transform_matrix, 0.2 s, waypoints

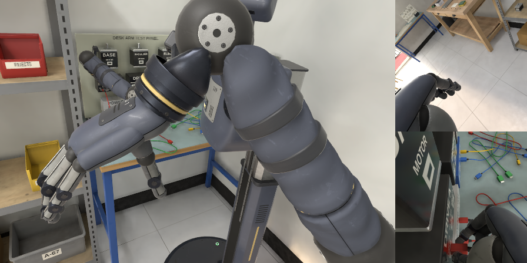R 510 -650 202, 29 -55 -78, -95 -4 -32, 2, tips 12 36 123, 16 60 126, 6 45 63, -10 43 56, -22 42 51. L 389 470 442, 0 0 -100, -100 0 0, 96, tips 15 12 123, 21 -106 124, 4 -106 125, -13 -107 122, -28 -104 102. Base. Camera 360 731 666, -24 -86 -46, -97 22 9
right matrix: -0.150 -0.945 0.290 0.510 -0.833 -0.037 -0.552 -0.650 0.533 -0.324 -0.782 0.202; gripper: 0.002; thumb: 0.012 0.036 0.123; index: 0.016 0.060 0.126; middle: 0.006 0.045 0.063; ring: -0.010 0.043 0.056; little: -0.022 0.042 0.051
left matrix: 0.000 -1.000 0.000 0.389 -1.000 0.000 0.000 0.470 0.000 0.000 -1.000 0.442; gripper: 0.096; thumb: 0.015 0.012 0.123; index: 0.021 -0.106 0.124; middle: 0.004 -0.106 0.125; ring: -0.013 -0.107 0.122; little: -0.028 -0.104 0.102
base: 0.000 0.000 0.000

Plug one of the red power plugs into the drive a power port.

right matrix: -0.121 -0.943 0.309 0.507 -0.838 -0.070 -0.542 -0.643 0.533 -0.324 -0.782 0.205; gripper: 0.005; thumb: 0.011 0.034 0.122; index: 0.015 0.064 0.126; ring: -0.011 0.043 0.056
left matrix: 0.000 -1.000 0.000 0.389 -1.000 0.000 -0.001 0.470 0.001 0.000 -1.000 0.442
base: 0.000 0.000 0.001
